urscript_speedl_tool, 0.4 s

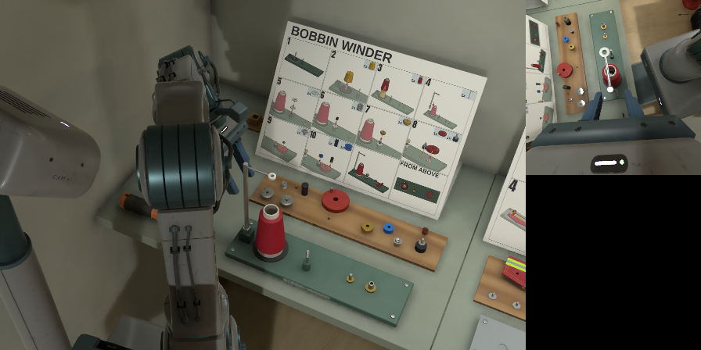R -36 869 835, 40 88 -25, -53 0 -85, 40. Base. Camera 1046, 1 72 70, 100 -1 0

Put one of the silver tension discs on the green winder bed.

speedl(in_tool([-0.029, -0.059, -0.052, 0.08, -0.12, -0.17]), a=5)
rq_move(162)
set_base([0.000, 0.000, 0.000])
